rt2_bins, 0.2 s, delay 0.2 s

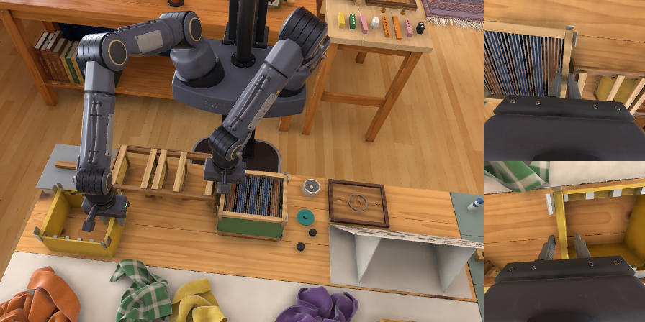R 595 -317 83, 0 0 -100, 0 -100 0, 36. L 485 -8 148, 0 -1 -100, 1 -100 1, 11. Camera 1058 42 1122, -57 -1 -82, -9 99 6

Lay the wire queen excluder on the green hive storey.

0 128 128 128 128 128 128 254 128 128 128 128 128 128 203
